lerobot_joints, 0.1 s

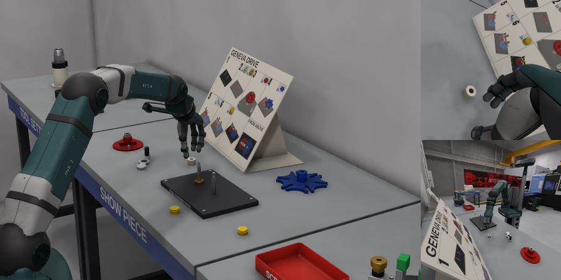R joints -46 36 72 35 0, 531 507 67, 0 -1 -100, 69 72 0, 40, tips 15 19 124, 24 74 125, 7 75 125. Torso joints 477. Base. Camera 101 -1274 762, 25 91 -34, 96 -27 -1
{"j1.pos": -45.8, "j2.pos": 36.2, "j3.pos": 72.1, "j4.pos": 34.9, "j5.pos": -0.2, "grip.pos": 42, "thumb_x.pos": 14.7, "thumb_y.pos": 19.3, "thumb_z.pos": 124.0, "index_x.pos": 24.2, "index_y.pos": 74.3, "index_z.pos": 125.1, "middle_x.pos": 6.7, "middle_y.pos": 74.5, "middle_z.pos": 125.0, "t1.pos": 476.7, "forward.pos": 0.0, "left.pos": 0.0, "turn_left.pos": 0.0}

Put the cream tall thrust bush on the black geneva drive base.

{"j1.pos": -47.8, "j2.pos": 41.2, "j3.pos": 62.6, "j4.pos": 38.6, "j5.pos": -0.1, "grip.pos": 42, "thumb_x.pos": 14.8, "thumb_y.pos": 19.4, "thumb_z.pos": 124.0, "index_x.pos": 24.1, "index_y.pos": 74.4, "index_z.pos": 125.1, "middle_x.pos": 6.6, "middle_y.pos": 74.5, "middle_z.pos": 125.0, "t1.pos": 476.7, "forward.pos": 0.0, "left.pos": 0.0, "turn_left.pos": 0.0}
